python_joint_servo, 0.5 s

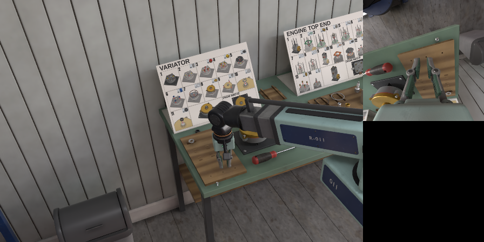R joints 60 75 44 44 0 -75 44, 309 -460 57, -1 0 -100, 97 -25 -1, 17. Torso joints 673. Base. Camera 714 546 1120, -20 -76 -62, -94 33 -11
arm.servo_j([1.055, 1.300, 0.044, 0.044, -0.008, -1.303, 0.773])
arm.gripper.move(0.017)
torso.move(0.673)
base.move(0.000, 0.000, 0.000)

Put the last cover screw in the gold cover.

arm.servo_j([0.945, 1.259, 0.044, 0.044, 0.000, -1.263, 0.636])
